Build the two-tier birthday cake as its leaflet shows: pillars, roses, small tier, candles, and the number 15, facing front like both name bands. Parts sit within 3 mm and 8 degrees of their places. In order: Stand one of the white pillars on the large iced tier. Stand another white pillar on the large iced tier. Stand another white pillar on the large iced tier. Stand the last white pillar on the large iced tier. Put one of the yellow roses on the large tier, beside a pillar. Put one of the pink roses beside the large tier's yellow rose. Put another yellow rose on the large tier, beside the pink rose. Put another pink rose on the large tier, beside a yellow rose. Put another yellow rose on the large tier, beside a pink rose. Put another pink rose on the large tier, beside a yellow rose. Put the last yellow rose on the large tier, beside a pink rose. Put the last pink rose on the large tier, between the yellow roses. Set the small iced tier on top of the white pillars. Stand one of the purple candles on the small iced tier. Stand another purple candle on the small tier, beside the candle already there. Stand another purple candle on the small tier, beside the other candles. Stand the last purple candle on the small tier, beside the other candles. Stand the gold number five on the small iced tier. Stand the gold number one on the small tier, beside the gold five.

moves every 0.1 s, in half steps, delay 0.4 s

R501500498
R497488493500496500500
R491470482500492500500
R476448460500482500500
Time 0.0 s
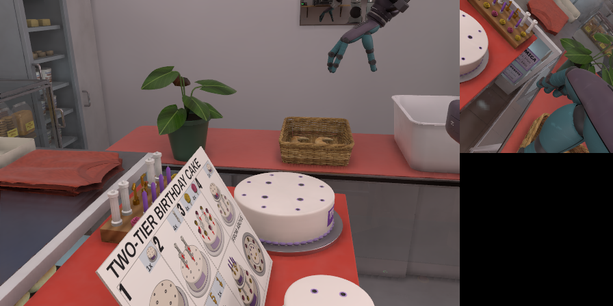C520 R587545548500600500400500500096t515488623i521606624m504606625r487607622l472604602e643444485

R462430434500472500500
R449436411500462500500
R439456397500454500500
R434478389500450500500
R432492385500448500500
R432496385500448500500
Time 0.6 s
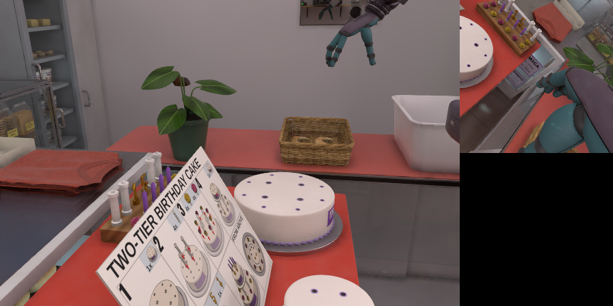C520 R584539543500600500400500492096t515488623i521606624m504606625r487607622l472604602e644443480

R432498385500448500500
R432498385497448501500
R432500385497448501500
R432500385497448501500
R432500385500448500500
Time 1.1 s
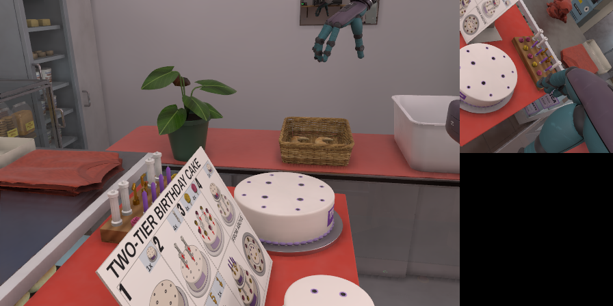C520 R571533522500600501408500460096t515488623i521606624m504606625r487607622l472604602e643442474

R434498386500448500500
R434498386499448502500
R435498388499450502500
R438500391499452502500
R449500411499460502500
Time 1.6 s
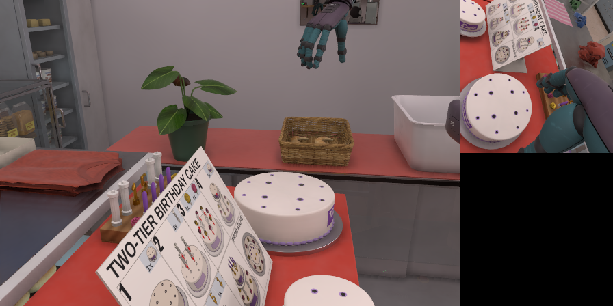C520 R557533499500600500429500430096t515488623i521606624m504606625r487607622l472604602e639443477

R464500438499472502500
R482498466e481508518
hold
R501498496500498500500
hold
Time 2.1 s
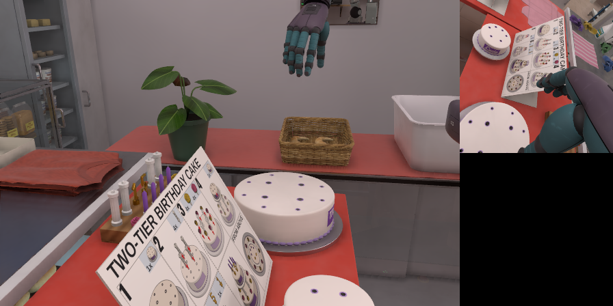C520 R544533477500600500456500410096t515488623i521606624m504606625r487607622l472604602e630445483

hold
hold
hold
hold
hold
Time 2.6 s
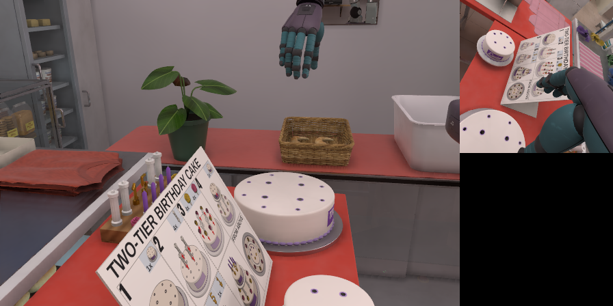C520 R542533473500600500462500407096t515488623i521606624m504606625r487607622l472604602e628446485

R504498501
R506498502
hold
R504498501
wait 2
B500501499
B503506495
B508514487
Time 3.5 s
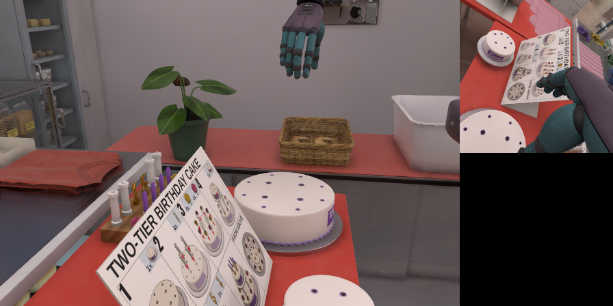C520 R542533473500600500462500407096t515488623i521606624m504606625r487607622l472604602e628446485

B514524478
B520533470
B525542463
B528548457
B531552452
B534555449
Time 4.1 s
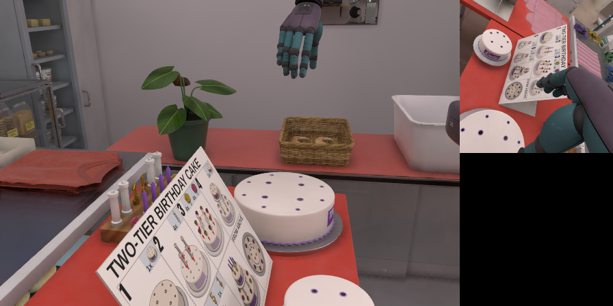C520 R540533473500600500459500409096t515488623i521606624m504606625r487607622l472604602e626446481

B535557448
B535557448
B534555449
B532552451
B529547456
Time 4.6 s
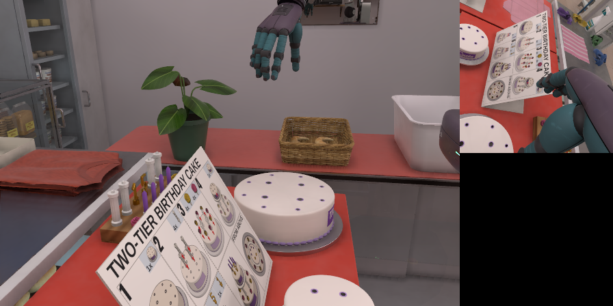C520 R526533466500600500445500417096t515488623i521606624m504606625r487607622l472604602e613446461

B524541462
B519534469
B514526477
B509516485
B504506494
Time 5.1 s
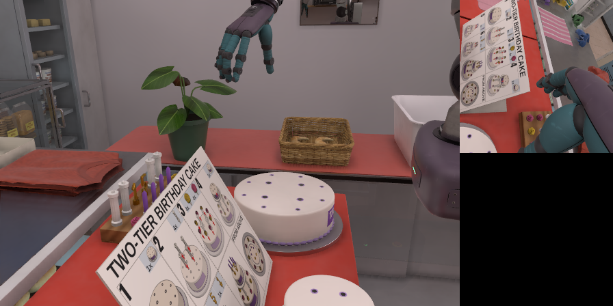C520 R509533463500600500430500428096t515488623i521606624m504606625r487607622l472604602e594446442

hold
hold
hold
hold
hold
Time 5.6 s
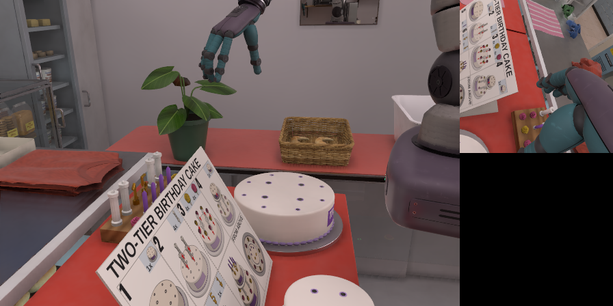C520 R503533463500600500425500434096t515488623i521606624m504606625r487607622l472604602e586446435

hold
hold
hold
Rr500499500
Ri501500500m501500500r500480501l501492504
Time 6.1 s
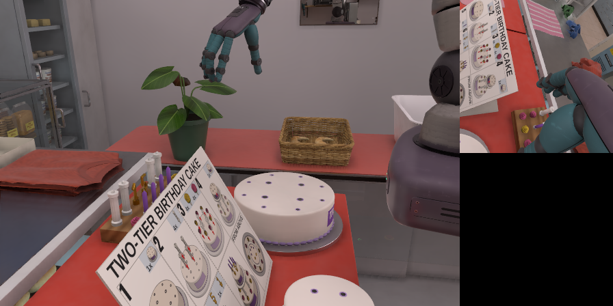C520 R503533463500600500425500434096t515488623i521606624m504606625r487607622l472604602e586446436

Ri502500500m502500500r501448487l503463506
Ri502500500r502438457l507439486
Rr502460447l506448460
Rl504475456
Rr501499488l500497475
Rr500500498l501500492
R500500500t500505501i500493501m500494500r500500497l500500495
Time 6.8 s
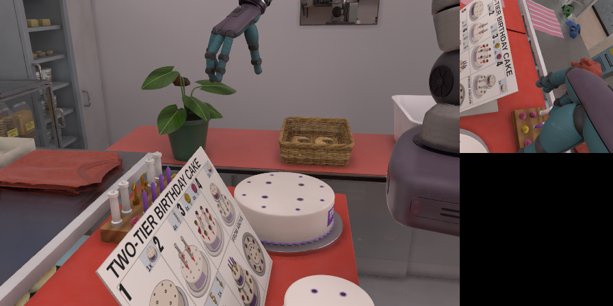C520 R503533463500600500425500434096t515488623i523605624m505606625r488566616l474578609e586446436

R492502502500504500500t500512501i500485501m500488500l500500496
R479510506500508500500t500513501i501486501m500488500
R453534512500518500500t500513500i501489500m500488500
R428560517500526500500t500512500i500489500m500488500
R408582523500532500500t500513500i500489500m500488500
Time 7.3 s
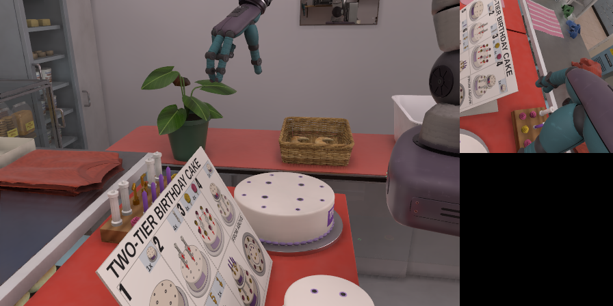C520 R503533463500600500425500434096t515488623i523605624m506606625r490540569l479539563e586446436

R399592526502536501500t500513500i500489500m500488500
R394596526502538501500t500510500i500495500m500490500
R394596526502538501500t500503500i500495500m500495500
R394596526502538501500t500502500m500497500
R393596527501540503500t500502500
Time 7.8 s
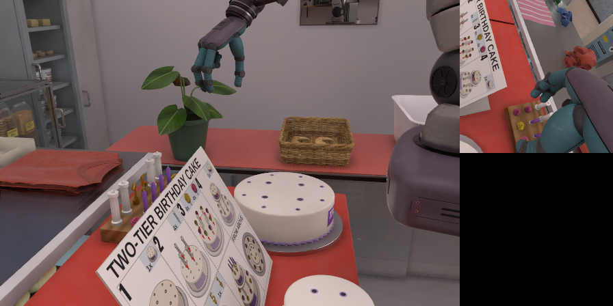C520 R493541466501600500418500443058t515510624i524582626m506584625r490540566l478539560e580450443

R393596527501540503500t500510499i499494499m500494499r500500498l501501498
R391596526502538501500t500503500i500498500m500498500r500500499l501500500
R391596526503538502500t500499500i500501500m501501500r500500501
R391596526503538502500r500500501
R393596527503540502500t500497500i500502500
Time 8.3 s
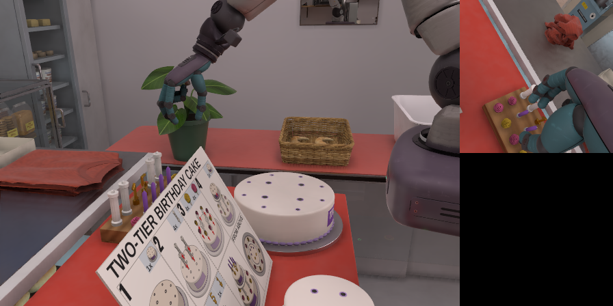C520 R474558471501600499407501464041t515519624i524574626m506575625r490540566l478539560e564460454

R393594527502538501500
R397592525502538501500
R404586522502534501500
R427564516503526502500
R452542511503518502500
